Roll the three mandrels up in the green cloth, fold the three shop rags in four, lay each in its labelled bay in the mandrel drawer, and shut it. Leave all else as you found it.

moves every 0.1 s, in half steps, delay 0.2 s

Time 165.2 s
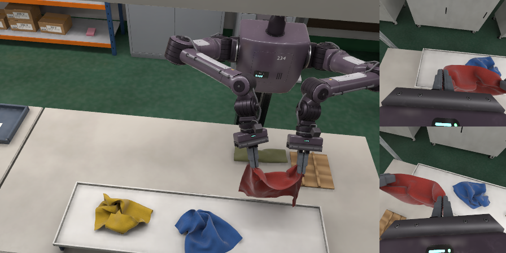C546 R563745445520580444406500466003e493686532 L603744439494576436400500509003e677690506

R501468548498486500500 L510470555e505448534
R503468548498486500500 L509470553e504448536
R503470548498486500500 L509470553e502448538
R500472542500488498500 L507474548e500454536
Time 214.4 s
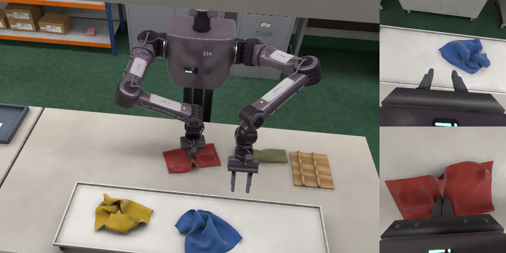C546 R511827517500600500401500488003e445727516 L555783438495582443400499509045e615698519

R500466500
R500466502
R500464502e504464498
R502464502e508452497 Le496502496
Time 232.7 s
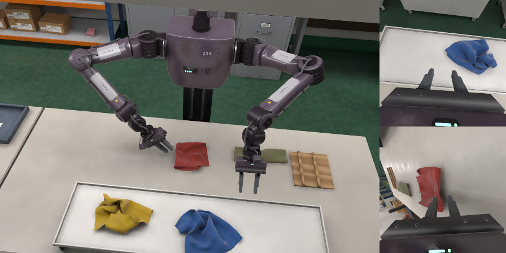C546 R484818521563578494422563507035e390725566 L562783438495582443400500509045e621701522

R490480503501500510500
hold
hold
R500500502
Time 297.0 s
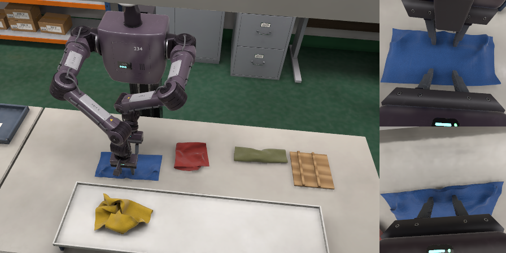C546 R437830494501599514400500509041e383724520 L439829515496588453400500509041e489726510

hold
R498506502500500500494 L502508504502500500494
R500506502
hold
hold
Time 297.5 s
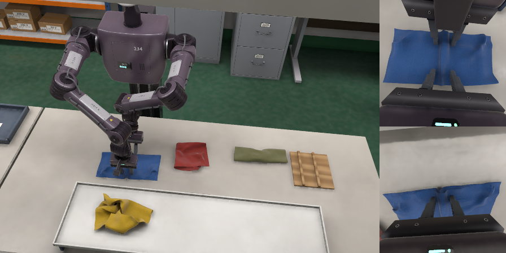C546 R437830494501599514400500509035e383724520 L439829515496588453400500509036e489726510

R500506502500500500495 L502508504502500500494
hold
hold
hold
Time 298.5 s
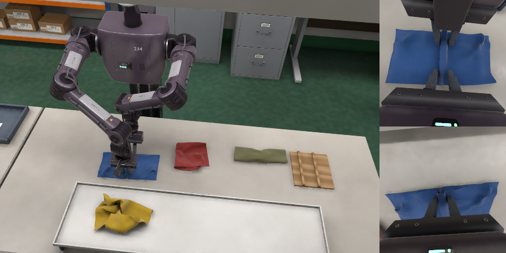C546 R437830494501599513400500509025e383724520 L439829515495588453400499509025e490726510

hold
hold
R500506504500500502494 L504508502500500498494
R500506502
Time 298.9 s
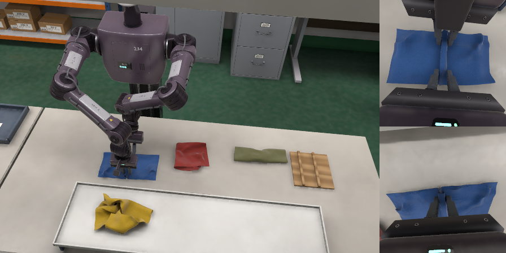C546 R437830494501599514400500509015e383724520 L439829515495588453400499509016e490725510

hold
hold
R500506502500500500495 L502508502502498500494
hold
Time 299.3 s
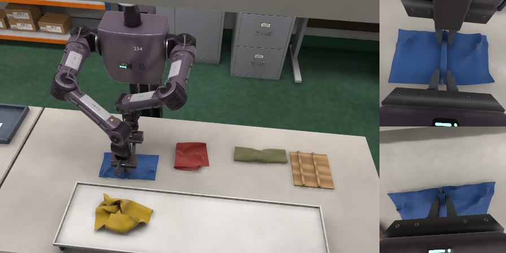C546 R437830494501599514400500509014e383724520 L439829515495588452400500509015e489726510

L504508502502500500500
hold
R498506504500500500494 L502508502502500498494
hold
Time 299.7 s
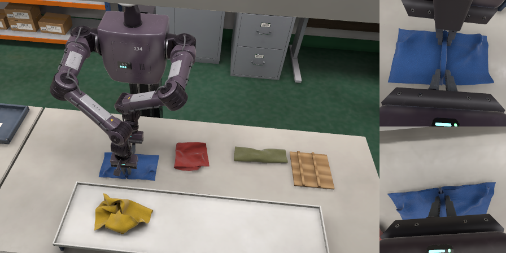C546 R438830494501599513400500509012e383724520 L439829515495588453400500509012e490726510

hold
hold
L502508502502500500494
hold
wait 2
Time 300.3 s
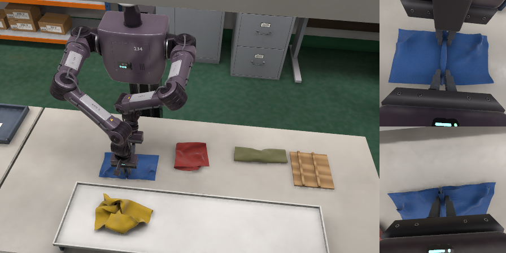C546 R438830494501599513400500509012e383724520 L439829515496588453400500509011e490725510

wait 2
R498504502
L502506502
R500502502 L504504502
R500500502
R500498502 L502502502500500500500
L502500504
hold
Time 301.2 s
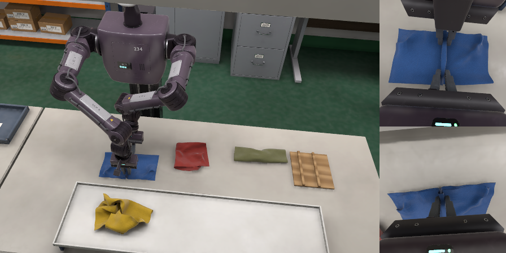C546 R438830494501599514400500509012e383724520 L439829515496588453400500509011e490725510

hold
hold
R498484502 L502486502
R498468504 L500470502
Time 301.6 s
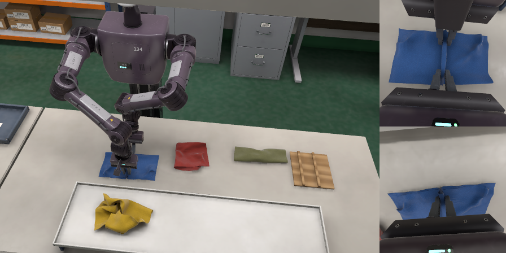C546 R437830494501599514400500509012e383724520 L439829515496588453400500509011e490725510

R500452502e498468500 L500452502e508466497
R502442504 L502440502e500442498
R506436501 L506436501e492420503
R508436499502500498500 L508436501500500498500e491414509
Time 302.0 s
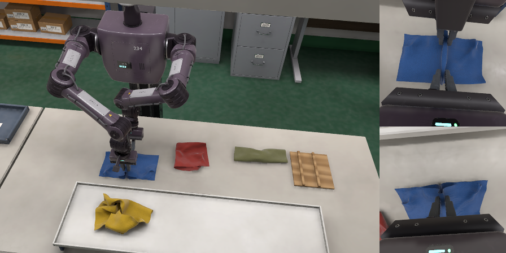C546 R438820494501599513400500509012e381717520 L440820515496588453400500509011e490717510

R511436493499500494500 L510438495499500494500e495420513
R513440493499500492500 L513442493499500492500e494420519
R517440488499500492500 L517440490499500490500e494412525
R521444488499500492500 L523444490499500490500e506426523
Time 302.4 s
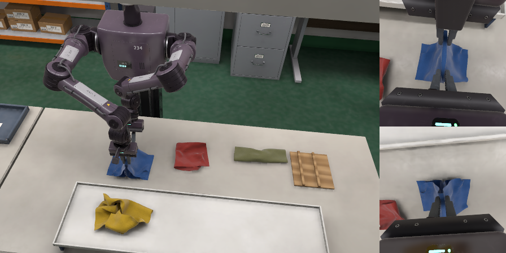C546 R441805492506599513401504509012e379710521 L442804513499588453401504509011e488698513

R529452489499500490500 L529450489499498490500e520448518
R537462486499500488500 L537458488501498488500e520452520
R547474485498500484500 L547470487500500484500e512454523
R555482487498500482500 L555482487498500482500e510470515
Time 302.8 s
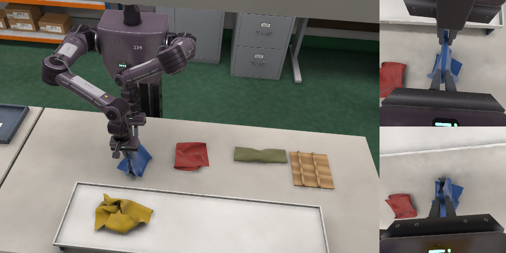C546 R448795489514598513401513509012e379706522 L450794510507588452401513509011e490684518

R561490486498500480500 L561494488498500480500e513488505
R565496486498500480500 L565498488498500480500e514494501
R569500487498500484500 L567500489498500484500e522496500
R567500489497500488500 L565500492499500488500e530496499
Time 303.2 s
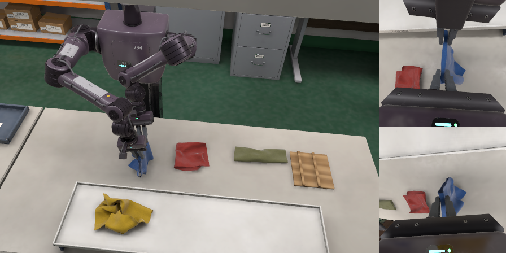C546 R460793486526596512404525509012e383709521 L461793507518586451404525509011e493679520

R565502492497500490500 L566502494499500490500e534498499
R562502492499500490500 L564502494499500490500e532500501
R550502493499500492500 L550504495499500492500e526500499
R536502496497500494500 L534504497499500494500
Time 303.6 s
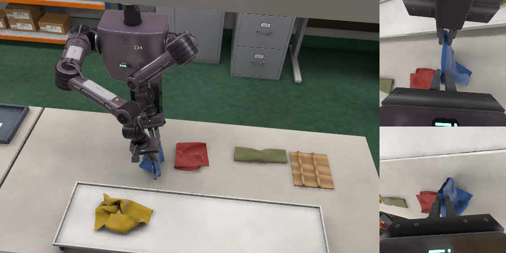C546 R476794483534593512406534508012e392712520 L478794505526583451406534509010e500678520

R516500498 L516500500
R502498502 L502498502
L498498502
hold
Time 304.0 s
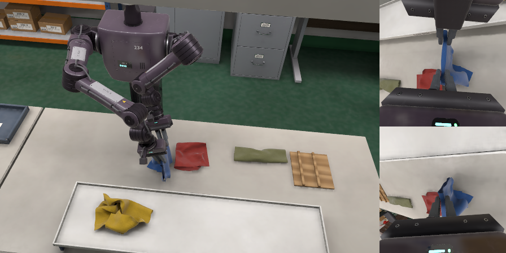C546 R479795483536593511407535508012e396713521 L481794504527583451407536509010e502678520

hold
hold
hold
R496498502 L496498504
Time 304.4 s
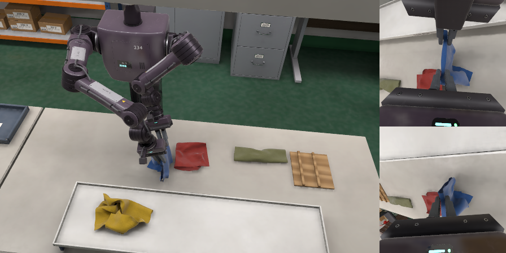C546 R479794483536593511407535508012e396713521 L481794504527583451407536509010e502678520

hold
hold
hold
R490490499500508500500 L494490499500506502500
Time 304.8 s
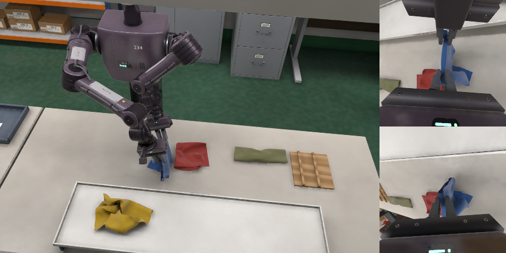C546 R479794483536593511407535508012e396713521 L481794504527583451407536509010e502678520

R480480496500514500500 L487478493500514502500
R467466493500520502500 L483466488500520502500
R459458492502526504500 L478458484500526504500
R457454490502530504500 L476456480500530504500e573486523
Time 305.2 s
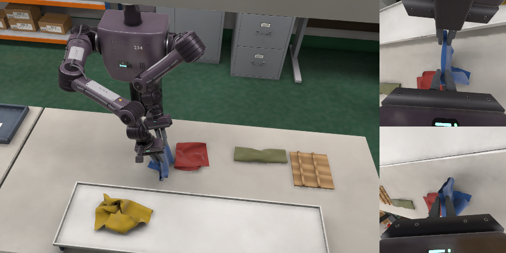C546 R475790481536593507408535517012e390711520 L479790502522583449408535517010e507675523

R457454488500530504500 L474456478500530504500e580502518
R455458488500530504500 L474458478500530504500e576506521
R453464491502530504500 L474462478500530504500e572514521
R455472494502530502500 L474472480500530502500e567528511
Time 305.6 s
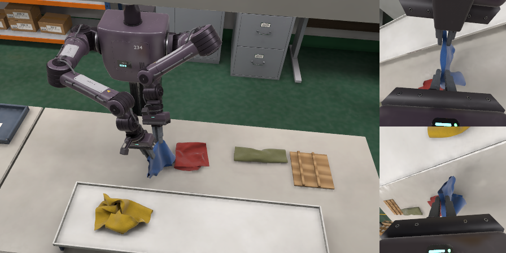C546 R464780478534594499414532541012e381707521 L473780496505584446414531541010e523673528

R462480498500530500500 L476480482500530500500e563538506
R466488499500530500495 L478486484500530500500e557542504
R468492499500530502500 L481490486500530500500e547532507
R470494501500528502500 L481492486500530500500e537522510
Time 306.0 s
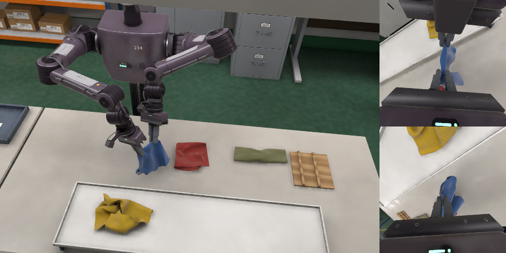C546 R457776477533594492425531558005e372707523 L468776493494584446424531557010e536680530

R468494503500528500500 L477494486498530502500e529518511
R466496503500530500500 L477496486498530502500e525516508
R464498502500530500500e475492509 L476496484500532500500e521516506
R464498502500530500500e475484511 L476498484500530500500
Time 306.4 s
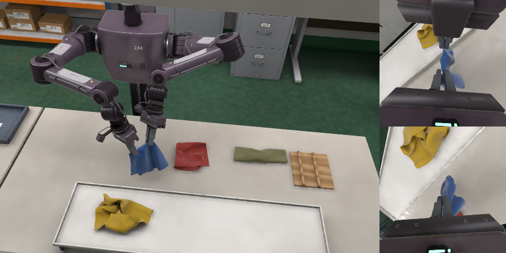C546 R449775477529594485442531575003e366707524 L464775488480584449441531575009e543684533

R466498503500530500500e477490510 L477498486500530500500
R466496503500530500500 L477498486500530500500
R464496502500530500500 L477498486500530500500
R464494502500530500500e481488510 L476496484500530500500
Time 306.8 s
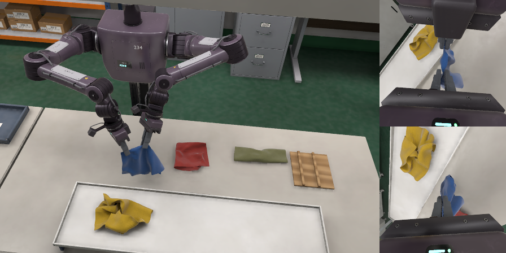C546 R442775477525594478461531587003e360705527 L458775484469584456460531586009e546687534

R462498506500530500500e483478512 L478496484500530500500e505520493
R464496506500530500500e485486512 L479496486500530500500e507530491
R466496503500528500500e487498507 L479494488500530502500
R472496503500522500500 L483494490498524502500
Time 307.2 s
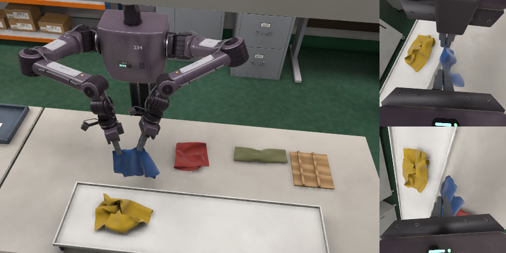C546 R435774477520594473479531593003e356702530 L454774481461584463479531593003e548691532

R478500504500516502500 L487498495498516500500
R488500503500510502500 L494500501500508500500
L498498500
L500498502500500500500
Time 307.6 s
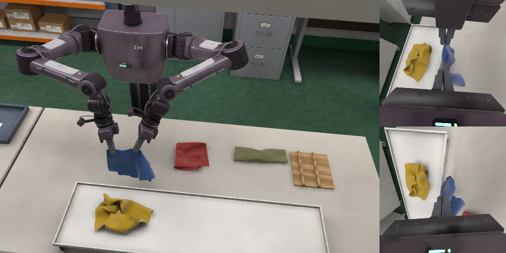C546 R430774477516594471492530595003e354702530 L452774479455584469491531595003e547692532

hold
hold
hold
hold
